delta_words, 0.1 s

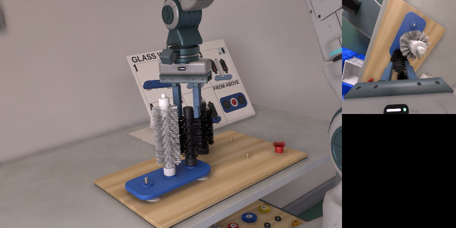R 21 263 861, 0 100 0, -94 0 34, 33. Camera 434, -2 29 96, 100 7 0

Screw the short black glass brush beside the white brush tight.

R right 0 close 6
